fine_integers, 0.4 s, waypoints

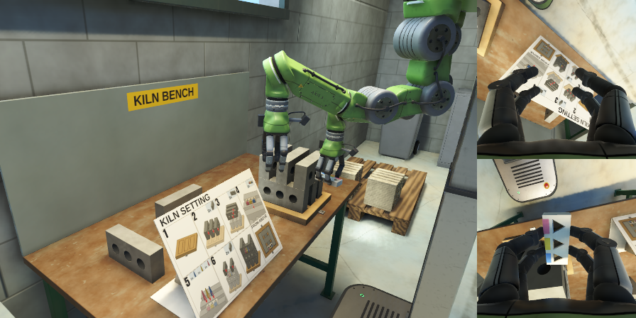R 290 181 212, 1 0 -100, 18 98 0, 31, tips 18 -23 146, 18 25 146, -18 24 146, -18 -23 146. L 354 499 356, 0 0 -100, -60 80 0, 57, tips 19 36 146, 18 -37 147, -18 -36 147, -18 36 147. Base. Camera -46 1249 681, 53 -77 -35, -82 -58 3
28961,18128,21191,2850,31231,24,3116,1798,-2258,14594,1842,2458,14613,-1842,2411,14590,-1842,-2319,14595,35355,49919,35571,-9907,29781,56,5704,1851,3646,14619,1842,-3658,14685,-1842,-3632,14666,-1842,3631,14702,0,0,0

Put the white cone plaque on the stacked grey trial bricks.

29223,18266,20797,2851,31220,37,1693,1762,449,13393,1942,-1435,12713,-1742,-1394,12690,-1742,1376,12792,35594,50085,35089,-9911,29808,41,5691,1851,3644,14623,1842,-3650,14692,-1842,-3624,14673,-1842,3440,14564,20,31,-2
